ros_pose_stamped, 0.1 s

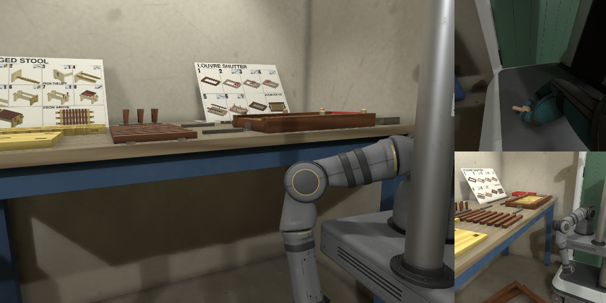R 135 79 275, 51 -43 -74, -66 -75 -3, 5, tips 12 26 105, 13 51 106, 5 37 56. Base. Camera -389 582 893, 94 -29 -17, -30 -95 -2
pose: {position: {x: 0.1350, y: 0.0794, z: 0.2753}, orientation: {x: 0.871, y: -0.337, z: 0.339, w: 0.115}}
gripper: {position: 0.0051}
thumb: {thumb_x: 0.0122, thumb_y: 0.0261, thumb_z: 0.1047}
index: {index_x: 0.0129, index_y: 0.0509, index_z: 0.1058}
middle: {middle_x: 0.0051, middle_y: 0.0367, middle_z: 0.0561}
base: {forward: 0.0000, left: 0.0000, turn_left: 0.000}

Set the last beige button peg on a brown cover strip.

pose: {position: {x: 0.1466, y: 0.1088, z: 0.2839}, orientation: {x: 0.866, y: -0.347, z: 0.349, w: 0.087}}
gripper: {position: 0.0000}
thumb: {thumb_x: 0.0124, thumb_y: 0.0323, thumb_z: 0.1033}
index: {index_x: 0.0138, index_y: 0.0443, index_z: 0.1040}
middle: {middle_x: 0.0050, middle_y: 0.0367, middle_z: 0.0564}
base: {forward: -0.0001, left: 0.0000, turn_left: 0.001}
